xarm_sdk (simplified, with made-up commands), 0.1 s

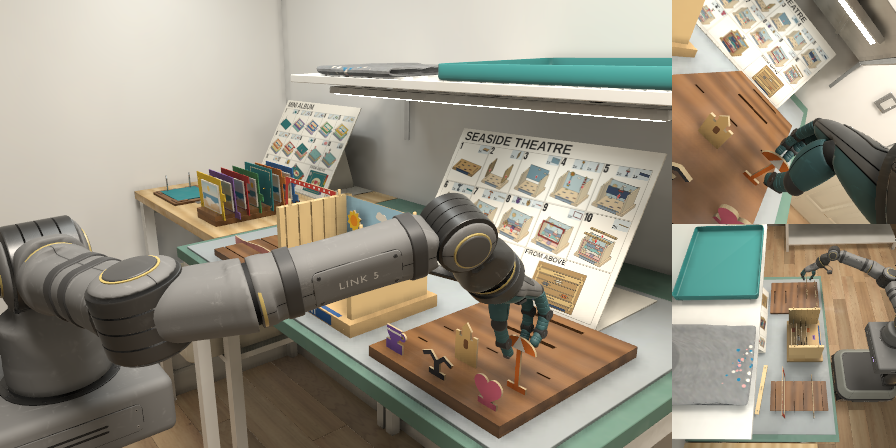R 515 -379 92, 14 0 -99, 99 0 14, 26, tips 12 20 105, 18 58 106, 3 59 106. Base. Camera -33 -779 445, 55 78 -29, 81 -58 -2
arm.set_servo_cartesian([515.3, -379.1, 91.6, 172.0, -0.1, 90.2])
arm.set_gripper_position(272)
arm.move_thumb(12.5, 20.0, 104.7)
arm.move_index(18.0, 58.2, 105.5)
arm.move_middle(3.3, 58.7, 105.6)
base.move(0.0, 0.0, 0.0)

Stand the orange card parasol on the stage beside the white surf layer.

arm.set_gripper_position(136)
arm.move_thumb(13.5, 31.0, 104.7)
arm.move_index(18.0, 49.2, 105.5)
arm.move_middle(3.3, 48.7, 105.6)
